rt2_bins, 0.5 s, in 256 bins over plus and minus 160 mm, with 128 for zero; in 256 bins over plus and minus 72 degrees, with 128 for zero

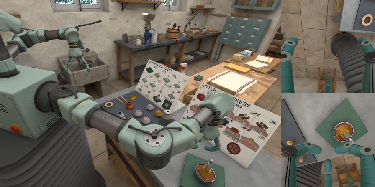R 161 -752 1028, 1 -1 -100, -99 -13 -1, 33, tips 0 -25 132, 22 12 133, -22 12 132. L 496 91 1125, 0 0 -100, 0 -100 0, 142, tips 0 82 147, 71 -41 147, -71 -41 147. Base. Camera -293 -593 1550, 81 22 -55, 28 -96 4

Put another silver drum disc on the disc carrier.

0 186 204 100 128 129 130 195 128 128 128 128 128 128 128 128 128 128 128 128 128 128 128 0 128 128 128 128 128 128 128 128 128 128 128 128
